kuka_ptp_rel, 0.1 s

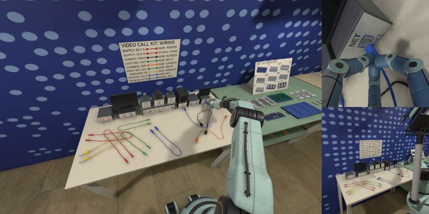R joints 42 72 45 -108 -43 -98, 672 -433 46, 77 12 -63, -63 -7 -78, 1, tips 0 -10 147, 7 3 142, -8 3 143. Torso joints 277. Base. Head -14 44. Camera 52 190 731, 70 -17 -69, -24 -97 0

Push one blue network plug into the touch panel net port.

PTP_REL {A1 -0.14, A2 0.40, A3 -0.90, A4 -0.50, A5 -0.04, A6 0.76}
GRIP(0.0)
